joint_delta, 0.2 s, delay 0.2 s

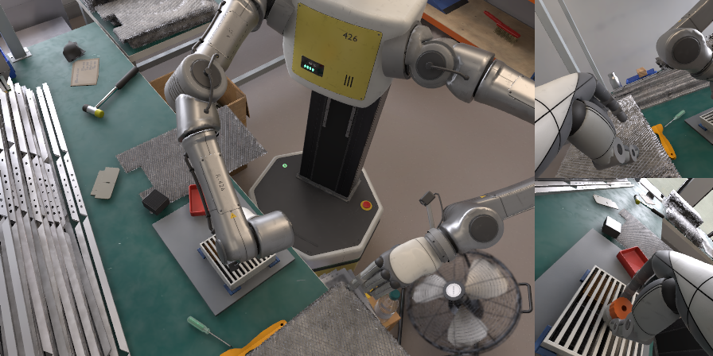R joints 97 11 -105 53 -71 103 -12, 591 16 76, -1 1 -100, -40 -91 0, 16, tips 15 29 134, 16 73 135, 7 48 68, -11 47 61. L joints 27 94 -44 128 29 -11 72, 589 307 218, 33 -41 -85, -82 32 -47, 23, tips 14 -23 134, 16 -78 135, 7 -47 80, -11 -43 72. Torso joints 657. Base. Camera 977 303 1026, -51 -28 -82, -51 86 2

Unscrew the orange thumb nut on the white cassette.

R578554470754294333230485t500511497i501491498m500500500r500500500 L504501497501503499499501t500500500i500500500m500500500r500500500 T499 B500500500
